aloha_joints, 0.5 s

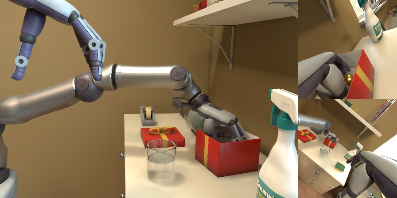R joints -35 -6 100 -33 65 28, 396 -215 304, 0 0 -100, 99 15 0, 106, tips 16 -12 136, 28 115 137, 6 116 138, -18 116 134. L joints -12 67 27 4 46 -27, 780 75 43, 15 -16 -97, -83 51 -22, 46, tips 16 -20 137, 25 -82 138, 5 -82 138, -11 -30 88. Camera 536 -680 354, 2 98 -20, 100 -2 1
[-0.217, 1.164, 0.463, 0.069, 0.807, -0.476, 0.43, 0.016, -0.020, 0.137, 0.025, -0.082, 0.138, 0.005, -0.082, 0.138, -0.011, -0.030, 0.088, -0.605, -0.105, 1.737, -0.579, 1.128, 0.491, 1.00, 0.016, -0.012, 0.136, 0.028, 0.115, 0.137, 0.006, 0.116, 0.138, -0.018, 0.116, 0.134]

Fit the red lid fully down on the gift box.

[-0.266, 0.999, 0.589, -0.014, 0.756, -0.368, 0.43, 0.016, -0.020, 0.137, 0.026, -0.082, 0.138, 0.005, -0.082, 0.138, -0.011, -0.030, 0.088, -0.604, -0.104, 1.736, -0.579, 1.128, 0.490, 1.00, 0.016, -0.012, 0.136, 0.028, 0.115, 0.137, 0.006, 0.116, 0.138, -0.018, 0.116, 0.134]
